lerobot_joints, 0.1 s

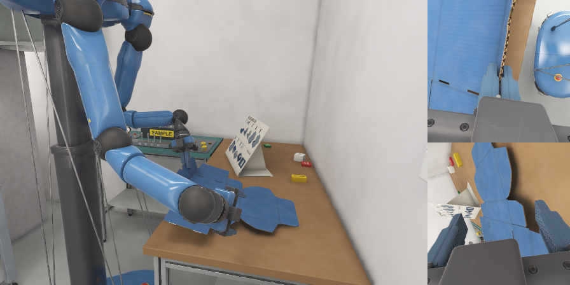R joints 34 14 70 59 -94 -8, 529 -290 137, 38 78 -50, -23 -44 -87, 92. L joints -8 -27 124 25 -79 -92, 318 88 127, 24 -45 -86, -95 9 -31, 7. Torso joints 843. Base. Camera 512 -944 507, -8 96 -25, 100 9 3
{"right_j1.pos": 34.2, "right_j2.pos": 14.5, "right_j3.pos": 70.2, "right_j4.pos": 59.3, "right_j5.pos": -94.1, "right_j6.pos": -8.2, "right_grip.pos": 98, "left_j1.pos": -8.3, "left_j2.pos": -27.2, "left_j3.pos": 124.1, "left_j4.pos": 24.9, "left_j5.pos": -78.7, "left_j6.pos": -92.1, "left_grip.pos": 7, "t1.pos": 843.3, "forward.pos": 0.0, "left.pos": 0.0, "turn_left.pos": 0.0}

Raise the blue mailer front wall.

{"right_j1.pos": 34.2, "right_j2.pos": 14.3, "right_j3.pos": 71.9, "right_j4.pos": 59.4, "right_j5.pos": -94.9, "right_j6.pos": -6.9, "right_grip.pos": 98, "left_j1.pos": -8.2, "left_j2.pos": -27.2, "left_j3.pos": 125.3, "left_j4.pos": 24.9, "left_j5.pos": -79.9, "left_j6.pos": -91.6, "left_grip.pos": 0, "t1.pos": 836.1, "forward.pos": 0.0, "left.pos": -0.2, "turn_left.pos": 0.0}
